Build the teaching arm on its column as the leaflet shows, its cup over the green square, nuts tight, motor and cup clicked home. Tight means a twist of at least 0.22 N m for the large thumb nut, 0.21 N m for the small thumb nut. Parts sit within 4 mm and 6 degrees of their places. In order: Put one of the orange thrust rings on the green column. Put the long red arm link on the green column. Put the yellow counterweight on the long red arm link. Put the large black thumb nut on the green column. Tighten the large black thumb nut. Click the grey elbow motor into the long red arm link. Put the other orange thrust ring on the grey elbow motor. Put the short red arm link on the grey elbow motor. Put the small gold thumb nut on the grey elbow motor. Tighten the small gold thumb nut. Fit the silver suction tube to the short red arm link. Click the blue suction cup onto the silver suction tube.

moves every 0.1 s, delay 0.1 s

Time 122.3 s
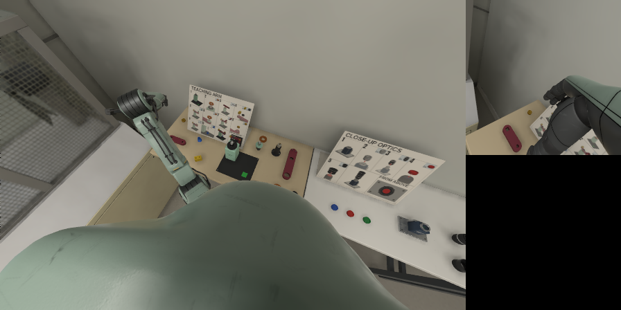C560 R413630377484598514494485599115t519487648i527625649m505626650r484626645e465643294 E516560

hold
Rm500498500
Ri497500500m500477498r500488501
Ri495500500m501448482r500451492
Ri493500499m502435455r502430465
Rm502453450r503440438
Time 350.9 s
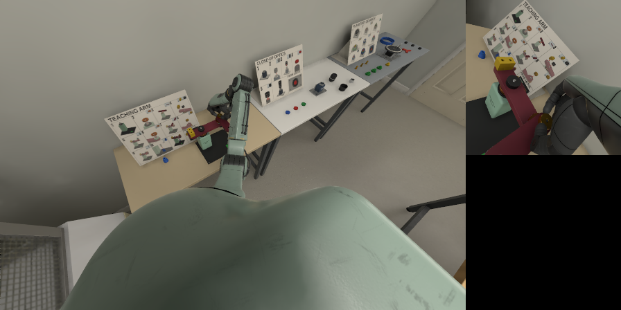C560 R481660404501600501411500545011t523534629i524577630m507552589r487548580e501635315 E466560

R500500500499533500500t500508497i501493498
R499500499500540500500t500507497i501495498m500500496r500500496
R499500500500541500500i501494497m500500496r500500497
R500500500500541500500m500500496r500500497
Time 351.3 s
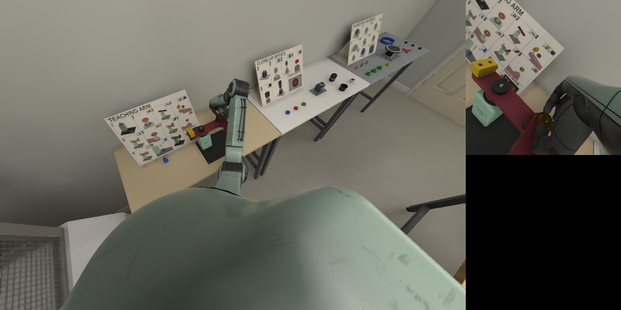C560 R482660404500600500435500576010t522535628i524577630m508552585r487548576e498641308 E466560

R500500500500541500500t501508497i501491497m500500496r500500497
R500500499500541499500m500500496r500501497
R500500499500541499500t501508497m500500496r500501497
R500500499500540499500
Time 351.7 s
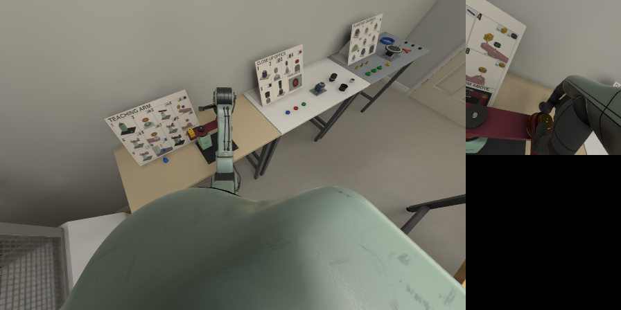C560 R482660404499600500492500600010t522535628i523577630m508552580r487549572e491647301 E466560

R500501498500540499500m500501498r500501497
R500501498499541499500
R500501498499542499500
R500501497499543499500t501507497m500501499r500502499
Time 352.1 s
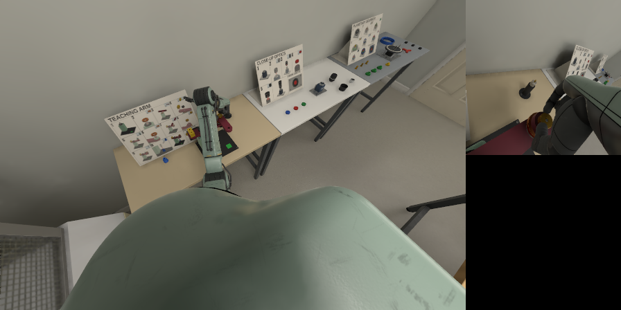C560 R482660404500600500552500586010t523536628i523578630m508553577r487550568e483645302 E466560

R500501497499543500500
R499501497499539500500t500505498i501493497r500501500
R499500497499524499500t499502499i500498499m500499500r500499500
R499500497499505499500t499500500i500501500m500499501
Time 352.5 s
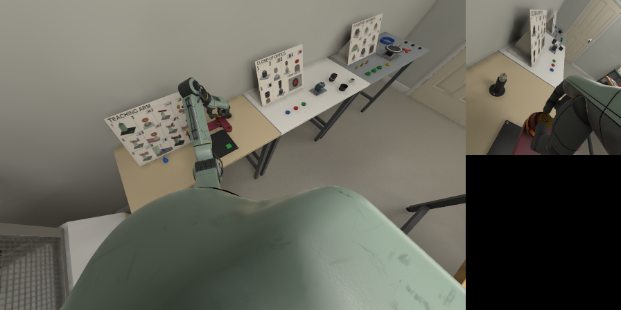C560 R482660404499600501592500538011t524536628i523578630m508554576r487552567e475636311 E466560

R499500496499483500500t499499500r500499500
R499500497499466500500t500498500i500501500
R500501498500459500500
R499501499500458500500t500497500i500501500
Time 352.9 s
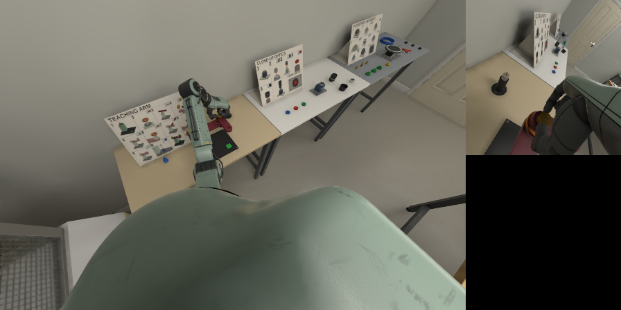C560 R482660404500600500583500555012t523535628i523580631m508553577r487551568e477640308 E466560

R499501500500458500500
R499501500500459500500
R500501499500460501500
R500500499500460501500m500499504r500499504
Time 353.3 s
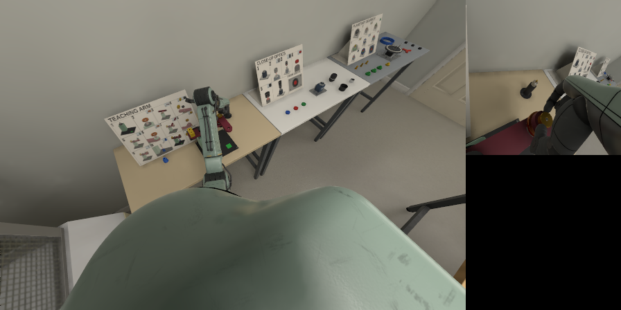C560 R481660404501600500534500594015t523532628i523581631m508553577r487550568e485646301 E466560

R501500500500460501500m500499506r500498506
R501500500500460501500m500500506r500499506
R500500500500460501500t499499500m500500506r500499506
R500500500499460501500m500500506r500500505
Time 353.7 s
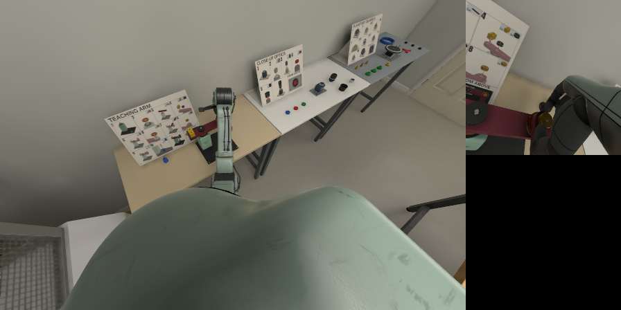C560 R481660404501600500474500597015t523532628i523581631m508552582r487549573e493646302 E466560

R501500500499459501500t499503501i500497500m500500506r500500505
R501500500500459501500t500505501i501495500
R500500500500460501500t500504500i500495500r500500502
R500499500499473501500t500499499i500499499
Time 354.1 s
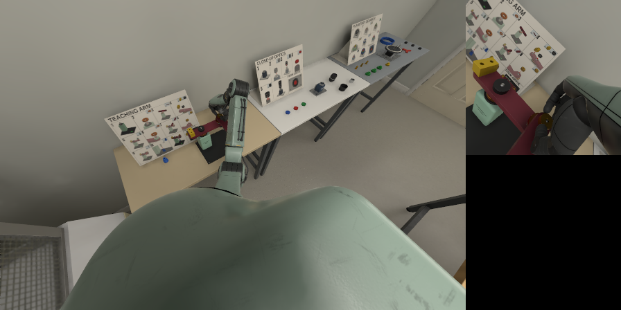C560 R481660404501600501423500564012t522534629i523579631m508552589r487549579e500639311 E466560

R500500501499492501500t499501498i500498498m500500498r500500499
R500500501500514500500t500505497i501495497m500499496r500500496
R500500500500532500500t500508497i501493497
R499500499500540500500m500500496r500500496
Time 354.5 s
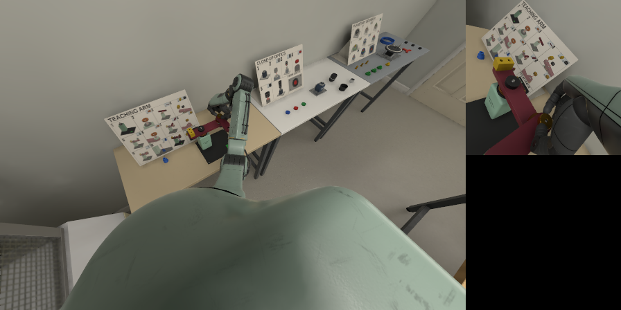C560 R482660404500600500415500553011t523534628i524576630m508552588r487549578e501636313 E466560

R499500499500541500500t501509497i502491497m500500496r500500497
R500500499500541500500m500500496r500500497
R500500499500540500500m500500496r500500497
R499500499500540499500i501491496m500500496r500501497
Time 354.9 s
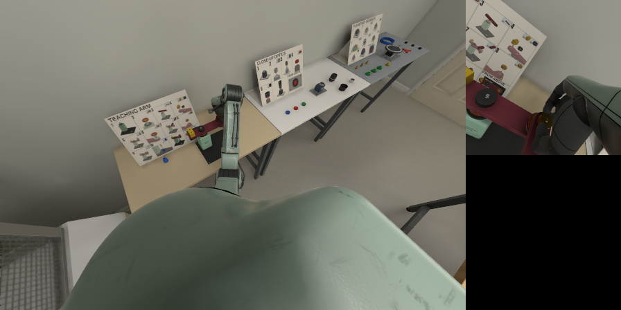C560 R482660404500600500462500593010t522535629i524577630m508552583r487549574e495645303 E466560

R499501499500541499500
R499501499500541499500m500500497r500501497
R499501498499540499500
R499501498499541499500t501507497m500501498r500501497
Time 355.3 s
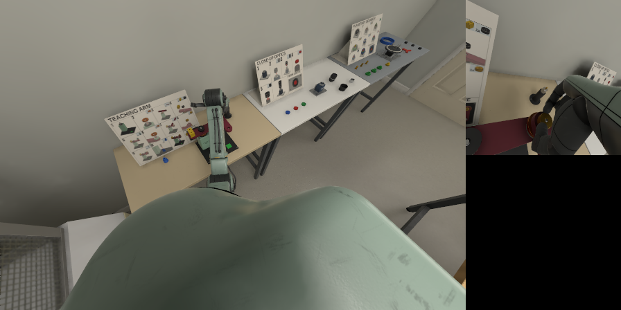C560 R482660404500600501523500597010t522536629i524577631m508552579r487550570e487647300 E466560

R500501498499542499500
R499500498499542500500
R499500497499543500500m500501499r500501499
R499500497499539499500t500505498i501493497r500501500
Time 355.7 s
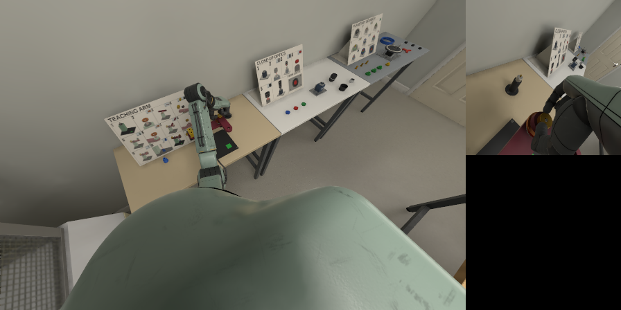C560 R482660404499600501576500564010t523536629i524578631m508553577r487551568e479642306 E466560

R498500497499524499500t500501499i500498499r500500501
R498500497499509499500t500499500i500501500m500499501r500499501
Rr500499500
Rt500498500i500501500
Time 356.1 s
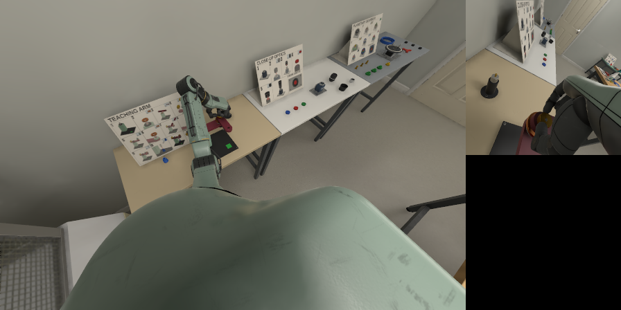C560 R482660404500600501595500531011t524536628i524578631m508553576r487551568e474635313 E466560

R499501498499500500500t500498500
R499501499t500497500i500501499
hold
R499500499499498500500i500501500
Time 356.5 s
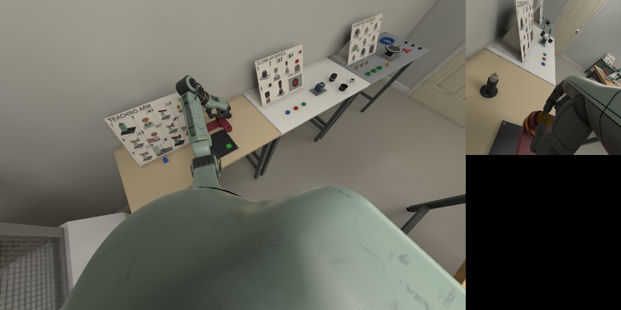C560 R482660404500600500595500531014t523534628i524580631m508552577r487550568e474635313 E466560

R500500499500493500500
R500500499500479500500i499500500
R500501499500465500500
R500500499500459500500
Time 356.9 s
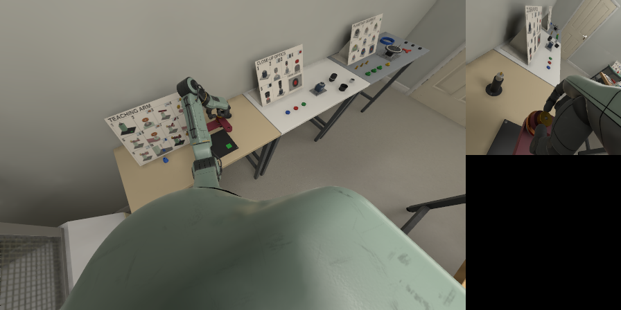C560 R481660404500600500589500545016t523532628i523582631m508552577r487550568e476638310 E466560

R500500499500458501500
R500500500500459501500
R500500500501460501500
R500500500501460501500
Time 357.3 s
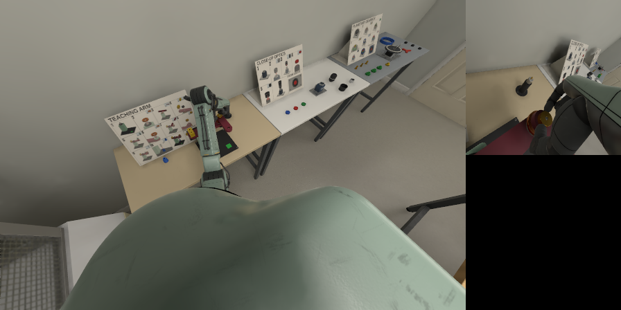C560 R481660404501600499545501589016t523532628i523582630m508552577r487550568e483646302 E466560

R500501500500460501500i501499500
R500500500500460501500t499500500m500500505r500499505
R501500500500461501500i500499500m500500507r500499506
R501500500500461501500i499500500m500499508r500499507
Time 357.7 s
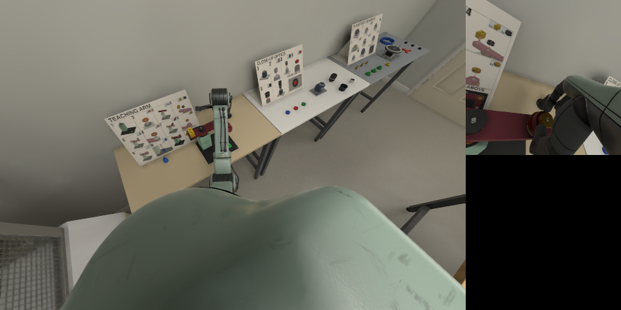C560 R481660404501600500485500599015t523532628i524581630m508552578r487550569e491647301 E466560

R500500500500460501500m500500507r500499507
R500499501499460501500t499503500i500497500m500500506r500499506
R501500500499459501500t500505500i501495500
R501500500499462501500
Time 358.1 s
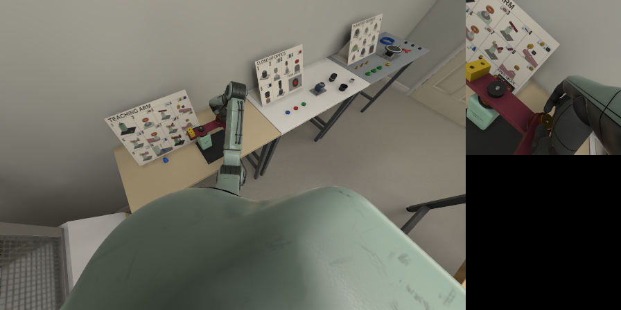C560 R481660404501600500431500573014t522533628i523580630m508552588r487548578e498641308 E466560

R500499500499478501500t500499500i500500499
R500499501500497501500t499502499i500499499m500500498r500500499
R500500501500518500500t500506497i501495497m500499496r500500496
R500500500499535500500t500508497i501494498
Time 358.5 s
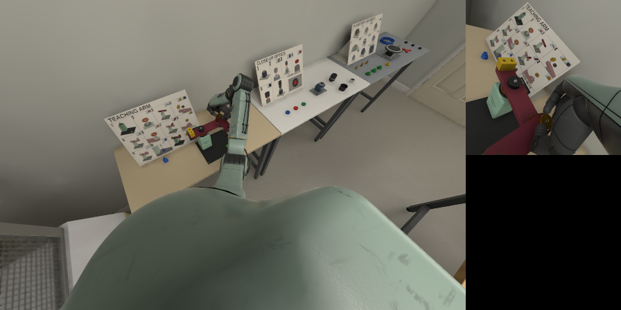C560 R481660404500600501411500546012t523534629i524577630m508552589r487548579e501635315 E466560

R499500499499541500500m500500496r500500496
R499500500500541500500t501509497i501492497m500500496r500500497
R500501500500541500500m500500496r500500497
R500501499500541500500m500500496r500501497
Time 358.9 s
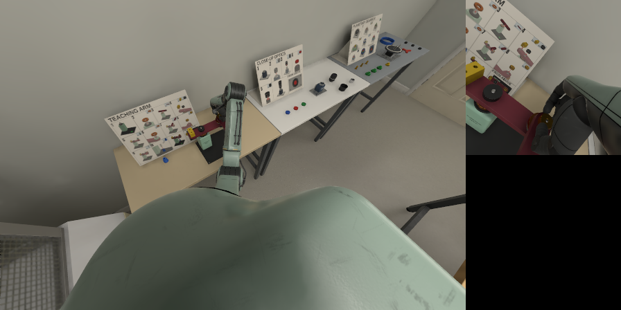C560 R481660404500600500450500587010t522535628i524577630m508552584r487548574e496644305 E466560

R500501499500540499500i501491497m500500496r500501497
R500501499500540499500m500500496r500501497
R500501499500541499500
R500501498499542499500m500501498r500501498
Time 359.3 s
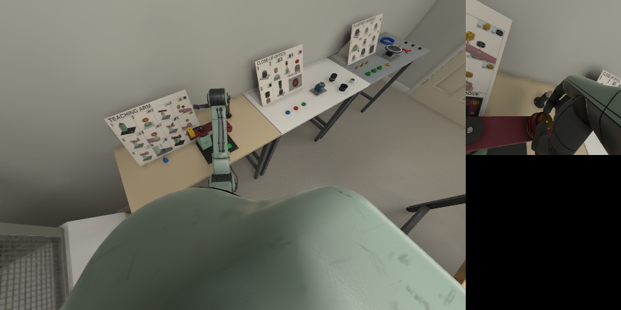C560 R481660404499600500510500599009t523536629i523578630m508552579r487549570e489647300 E466560

R500501498499542499500
R500501497499542499500
R500501497499542500500m500502499r499502499
R500501497499543500500
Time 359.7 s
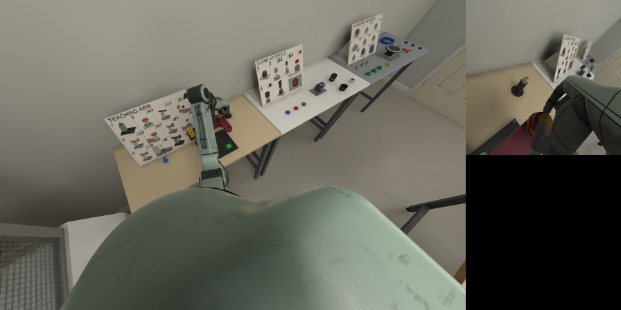C560 R481660404500600501567500574009t524537629i523578631m508552577r487550569e480643304 E466560

R500501496499537499500t499504498i501494497m500501500r500500499
R499501496499521499500t499501500i500499500m500499501r501499501
R499501496499501500500t499500500i500501500
R499501496499479500500t500499500r500499501
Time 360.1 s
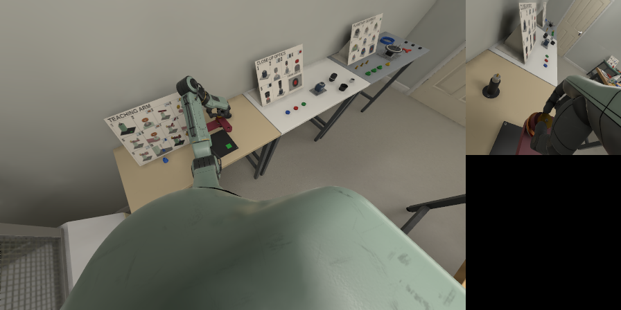C560 R482660404500600501595500532010t524537629i523578631m508554576r486551568e475635312 E466560

R499501497499464500500t500498500i500501500
R500501498499459500500t500497500i500501500
R499501499500458500500t500497500i500501500
R499501500500458500500
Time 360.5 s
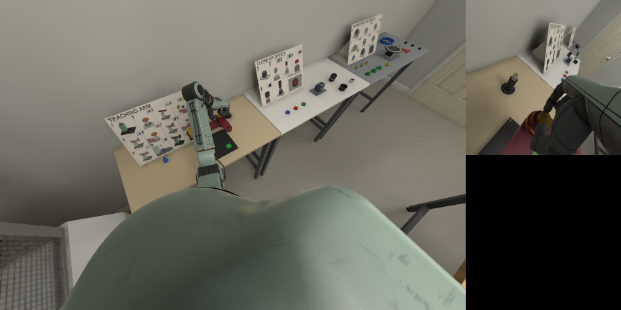C560 R481660404500600500571500570013t524535629i523581631m508553577r486550569e479642306 E466560

R499501500500459500500
R500500499500460501500i500500499
R501501499500460501500t499499500m500499505r500499504
R501500500500460501500m500500507r500499506
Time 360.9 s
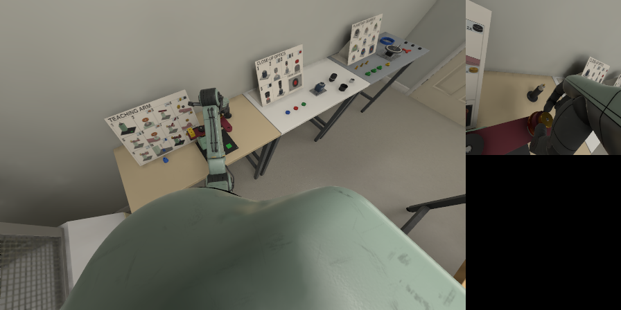C560 R481660404501600499517500599015t524533629i523582631m508553577r486550569e488647300 E466560

R500501500500460501500m500500507r500499506
R500500500500460501500t499499500m500500506r500499505
R500500500499460501500i500499500m500500505r500499504
R501500500499459501500t499503500i500497500m500500505r500500504
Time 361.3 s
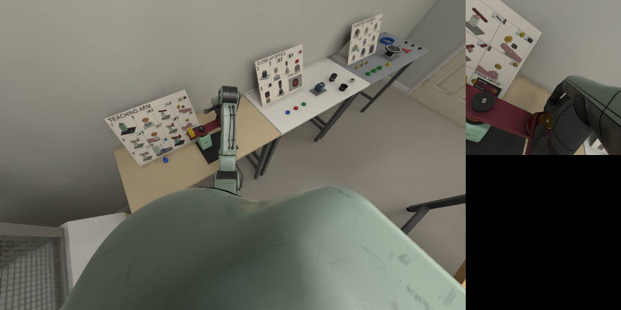C560 R481660404501600500457500590016t523532629i523582630m508552585r487549576e495645303 E466560

R501500500500458501500t499505500i500495500
R500499500500461501500i501495500
R500499500499477501500t500498500i500501500
R500500501499497501500t500501499i500499499m500500499r500500499
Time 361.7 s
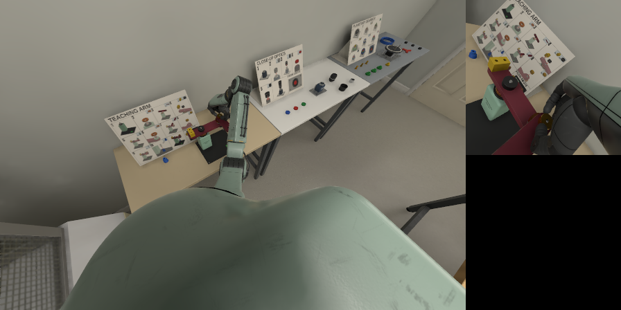C560 R481660403501600501413500549011t523534629i523577630m508552590r487549579e501636314 E466560

R500500501500518500500t500505498i501496498m500500496r500500497
R500500500500534500500t500508497i501492497r500500496
R499500499500541500500m500500496
R499500499500541500500t501509496i501492497m500500496r500500497
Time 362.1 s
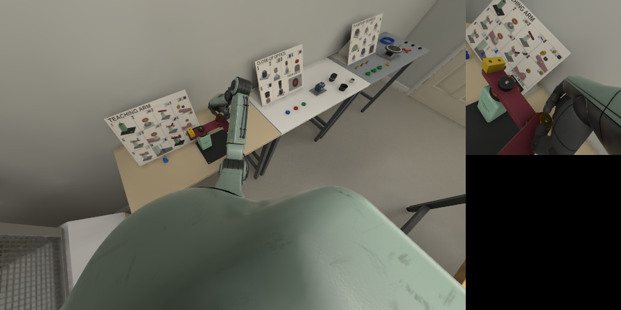C560 R482660404500600500426500567011t522534629i524577630m508552587r487549577e499640310 E466560

R499500499500541500500m500500496r500500497
R499500499500541500500m500500496r500500497
R500500499500540499500t502508497m500500496r500501497
R500500499500540499500m500500496r500501497
